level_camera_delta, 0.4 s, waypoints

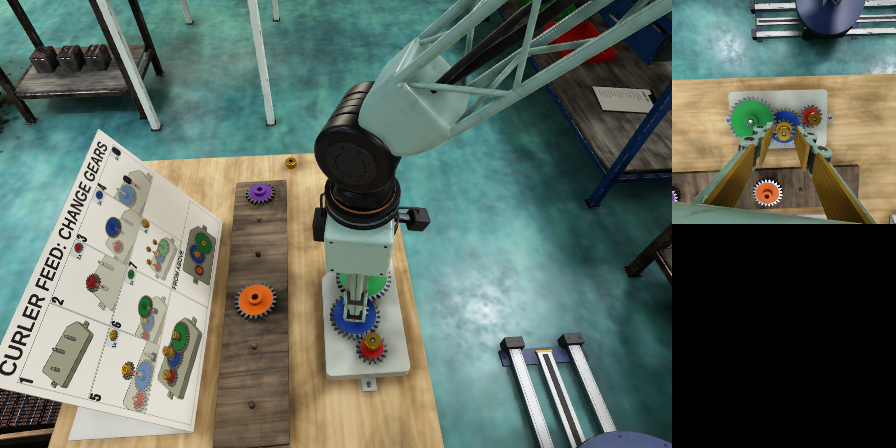R 30 623 338, 0 100 0, -10 0 -99, 42. Base. Camera 719, 0 78 62, 100 1 0

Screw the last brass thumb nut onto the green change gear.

R499472502500472500500
